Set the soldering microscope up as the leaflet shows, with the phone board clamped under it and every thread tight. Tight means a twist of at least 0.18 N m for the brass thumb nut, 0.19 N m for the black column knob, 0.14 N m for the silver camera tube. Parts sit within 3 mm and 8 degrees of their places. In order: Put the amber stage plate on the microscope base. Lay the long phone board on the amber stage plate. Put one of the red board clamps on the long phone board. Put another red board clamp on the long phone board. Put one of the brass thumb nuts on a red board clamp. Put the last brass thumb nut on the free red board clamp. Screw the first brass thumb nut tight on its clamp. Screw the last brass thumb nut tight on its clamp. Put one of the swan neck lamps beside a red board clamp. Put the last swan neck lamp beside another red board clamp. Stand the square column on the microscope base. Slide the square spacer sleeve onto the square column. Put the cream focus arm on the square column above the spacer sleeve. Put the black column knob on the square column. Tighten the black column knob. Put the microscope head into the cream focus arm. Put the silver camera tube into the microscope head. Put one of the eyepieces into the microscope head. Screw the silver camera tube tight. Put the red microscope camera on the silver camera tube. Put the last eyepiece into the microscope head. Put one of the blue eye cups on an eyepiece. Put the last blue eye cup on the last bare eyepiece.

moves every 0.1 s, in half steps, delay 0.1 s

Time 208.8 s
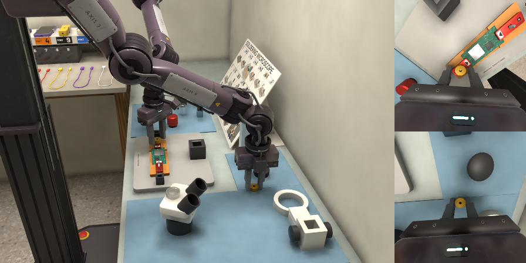C530 R542666451500600500599500513024e465566440 L469658504501600499449500414040e456554572

L498500501500440500500
L500498500500442500500
L499498498500442500500
L497500499500440500500
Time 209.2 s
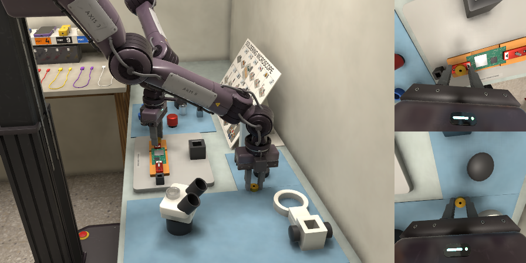C530 R542666451500600500599500513024e465566440 L469658504501600500493500400040e450558573

L497500499502440499500
L497498499500440500500
L497498499499440498500
L498500501500442500500
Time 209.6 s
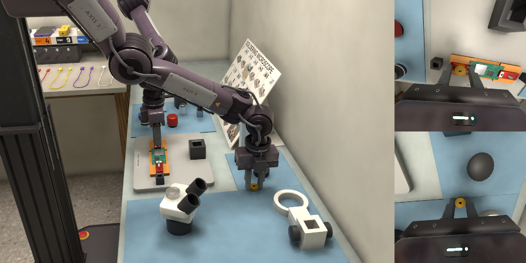C530 R542666451500600500599500513024e465566440 L468658504501600500539500408040e444561573

L499500498500450500500
L499500498500472500500
hold
hold
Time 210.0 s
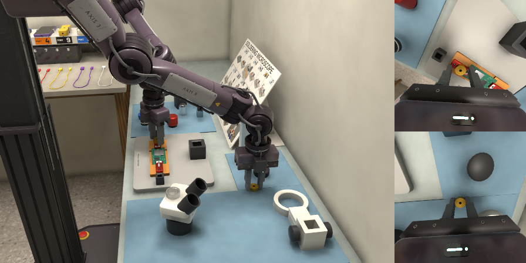C530 R542666451500600500599500513024e465566440 L468658504501600500560500420040e440563572

hold
L499498498
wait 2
L499500498502500499493
hold
